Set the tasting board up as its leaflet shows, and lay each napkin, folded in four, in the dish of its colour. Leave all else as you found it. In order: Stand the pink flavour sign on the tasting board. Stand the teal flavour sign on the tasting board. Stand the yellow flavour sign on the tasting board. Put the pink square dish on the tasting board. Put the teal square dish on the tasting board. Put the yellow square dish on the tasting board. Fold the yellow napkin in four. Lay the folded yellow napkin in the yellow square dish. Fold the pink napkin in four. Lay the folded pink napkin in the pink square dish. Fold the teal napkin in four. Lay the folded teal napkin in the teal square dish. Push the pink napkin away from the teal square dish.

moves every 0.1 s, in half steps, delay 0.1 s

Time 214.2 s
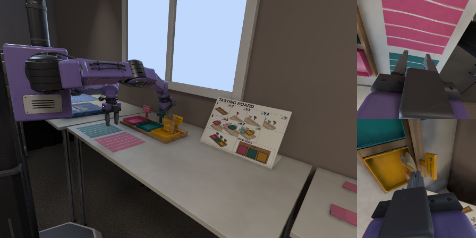C517 R491591543529590534559455567002e454519447 L407602522500600500433500425044e334558563

hold
hold
R502500500
hold
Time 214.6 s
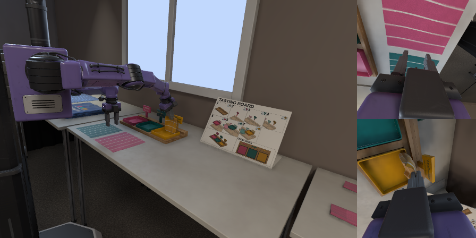C517 R493593546529589534559455567002e450523450 L407602522500600500433500425044e334558563

hold
hold
hold
hold
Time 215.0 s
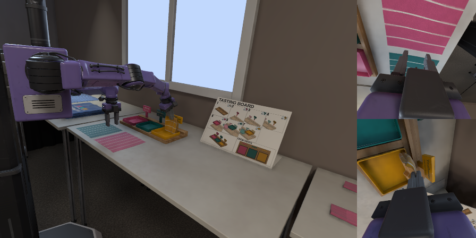C517 R493593546530589534559455567002e450523450 L407602522500600500433500425044e334558563

hold
R497502497
R494504491
R489506488
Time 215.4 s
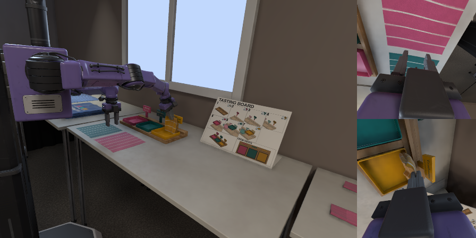C517 R493593546530589534559455567002e451523450 L407602522500600500433500425044e334558563

R486506484
R484508483
R486508483
R486508484
